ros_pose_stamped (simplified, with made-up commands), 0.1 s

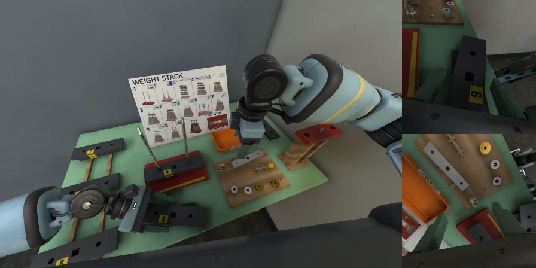R 439 -160 184, 0 0 -100, -98 19 0, 74. L 304 83 37, -15 -84 -53, -98 18 0, 74. Base. Head -7 49. Camera 202 -9 518, 66 -8 -75, -12 -99 0
right_pose: {position: {x: 0.4391, y: -0.1604, z: 0.1843}, orientation: {x: -0.637, y: 0.771, z: 0.000, w: 0.001}}
right_gripper: {position: 0.0740}
left_pose: {position: {x: 0.3041, y: 0.0828, z: 0.0366}, orientation: {x: 0.558, y: -0.673, z: 0.312, w: 0.373}}
left_gripper: {position: 0.0739}
base: {forward: 0.0000, left: 0.0000, turn_left: 0.000}
head: {pan: -0.121, tilt: 0.850}

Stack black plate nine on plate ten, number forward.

right_pose: {position: {x: 0.4391, y: -0.1604, z: 0.1842}, orientation: {x: -0.637, y: 0.771, z: -0.001, w: 0.002}}
left_pose: {position: {x: 0.3038, y: 0.0816, z: 0.0301}, orientation: {x: 0.558, y: -0.673, z: 0.312, w: 0.372}}
